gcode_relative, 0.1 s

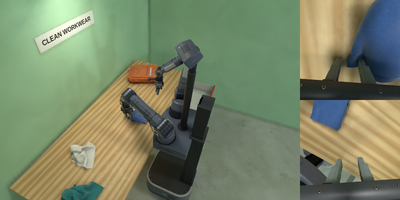R 300 -239 1032, 7 5 -100, 58 -81 0, 34. L 503 -29 814, -7 1 -100, -99 8 7, 36. Base. Camera -221 1014 2184, 32 -66 -68, -91 -42 -1

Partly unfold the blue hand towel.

T2 G91 G1 X-0.3 Y-0.2 Z0.3 A0.0 B0.3 C0.0 S36.0
